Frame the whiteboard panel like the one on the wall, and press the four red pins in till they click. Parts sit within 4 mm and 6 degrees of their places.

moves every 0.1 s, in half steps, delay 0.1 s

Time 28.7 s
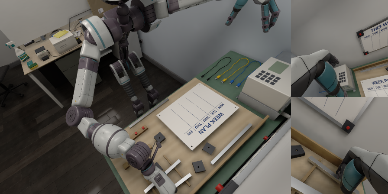C549 R492707281512598484559480422000t530555600i526561654m508554593e372671372 L587593409500600500422500562119t522514652i530370654m506370654e600594522

R498486500
R500494500
hold
hold
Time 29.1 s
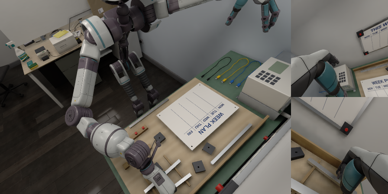C549 R492704281512598485559481422000t530555600i526561654m508554593e372670371 L587593409500600500422500562119t522514652i530370654m506370654e600594522

R495476507511500508500
R495454517519500516500
R524448535518500514500e535464474
R559470552511500508500
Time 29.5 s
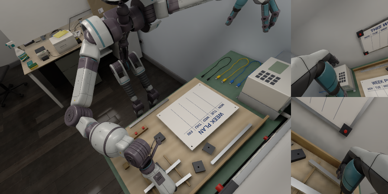C549 R491698284505600493560491420000t530555600i526561654m508554593e374667369 L587593409500600500422500562119t522514652i530370654m506370654e600594522

R587488557502500502500
R597498557496500497500
R599504556493498495500
R597504555493498495500e560520505
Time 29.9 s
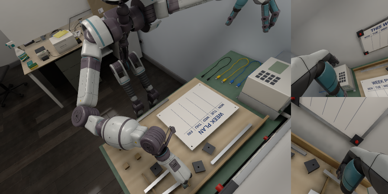C549 R509696296505600494560492420000t530555600i526561654m508554593e384667367 L587594409500600500422500562119t522514652i530370654m506370654e600594522

R597504555493500495500e562518506
R597502555491500494500e566518508
R597506557491500494500e567522513
R599504557491500494500e569520513
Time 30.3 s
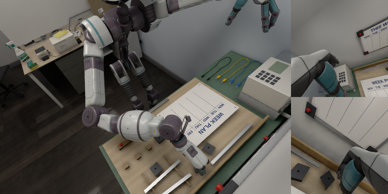C549 R529696307509599488560485421000t530555600i526561654m508554593e397672369 L587593409500600500422500562119t522514652i530370654m506370654e600594522

R597506555493500495500e572520516
R597504555493500495500e574518518
R597502555491500494500e573514522
R597504555491500494500e575512524
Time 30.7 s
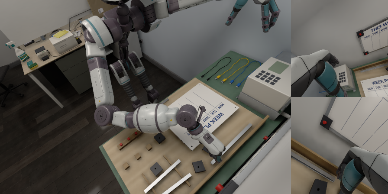C549 R550697319513598483559479422000t530555600i526561654m508554593e413675372 L587593409500600500422500562119t522514652i530370654m506370654e600594522

R595504555491500494500e576510527
R595504555491500492500e576510529
R597504555491500492500e578508531
R594504552493500495500e576506531
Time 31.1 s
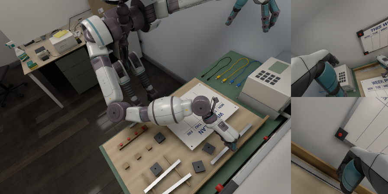C549 R570697330517596477557471423000t530555600i526561654m508554593e429677377 L587593409500600500422500562119t522514652i530370654m506370654e600593522

R577504543493500497500e564502528
R557502533494500497500e545500521
R529498518e522500512
hold
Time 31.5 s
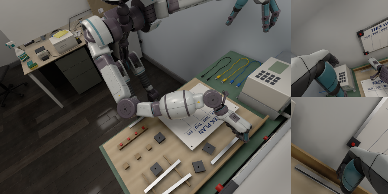C549 R585697339520594473556467424000t530555600i526561654m508554593e443678383 L587593410500600500422500562119t522514652i530370654m506370654e600594522

R498500498
hold
R500504500
R500526502498498498500
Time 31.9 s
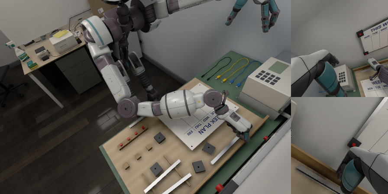C549 R585697339520594473556467424000t530555600i526561654m508554593e444678384 L587593409500600500422500563119t522514652i530370654m506370654e600594522

R497548504
R495558503
R498548502
R500532502
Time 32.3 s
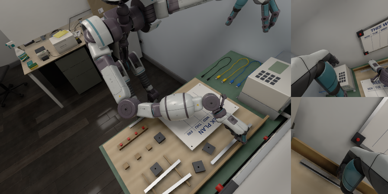C549 R585706339521594473557466425000t530555600i526561654m508554593e442682386 L587593409500600500422500562119t522514652i530370654m506370654e600594522

R500516502
R500506502
hold
R500502500502498500500
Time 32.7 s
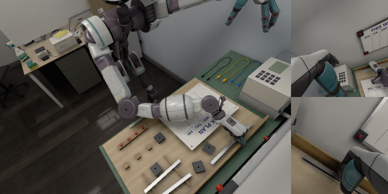C549 R585710339521594473557466425000t530555600i526561654m508554593e442684387 L587593409500600500422500562119t522514652i530370654m506370654e600594522

R498502502
R495500503502496500500e492494490
R493500507502494502500
R493498507504492503500i500498499
